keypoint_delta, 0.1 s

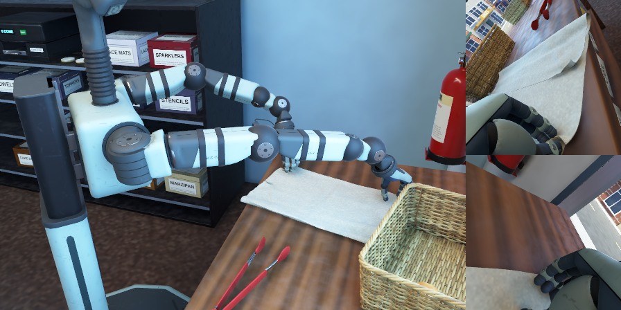R 431 660 995, 3 100 5, 97 -4 26, 30, tips 12 18 105, 17 60 106, 3 61 105, -11 61 102. L 151 661 1178, 3 100 -6, -23 6 97, 4, tips 13 -32 104, 17 -49 105, 3 -49 105, -11 -44 102. Camera 673, -2 46 89, 100 4 0

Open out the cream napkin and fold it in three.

R499503500513500504488501498t500508498i501496499m500498499r500497500 L500502501500499503502499494t500501500m500500499r500500500
